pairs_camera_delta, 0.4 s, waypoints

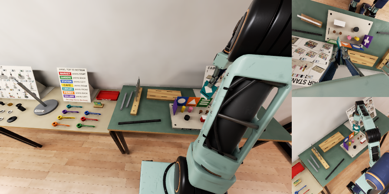R 390 -76 577, 0 69 72, -91 29 -28, 4. Base. Camera 618, 0 -70 -72

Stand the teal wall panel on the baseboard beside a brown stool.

position x=+77 y=+66 z=+13 rotation rx=-0.5 ry=+14.7 rz=+14.9 grip=-4 | base forward=+0 left=+0 turn_left=+0.0
